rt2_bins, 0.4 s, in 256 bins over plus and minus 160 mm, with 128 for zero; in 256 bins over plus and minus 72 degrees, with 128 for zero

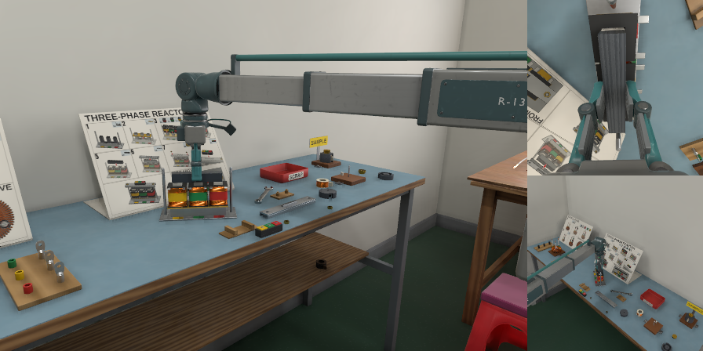R 896 213 116, 0 0 -100, -82 57 0, 24. Base. Camera 43 772 384, 70 -66 -26, -68 -73 1

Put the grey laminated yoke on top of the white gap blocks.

0 128 128 126 128 128 128 155 128 128 128
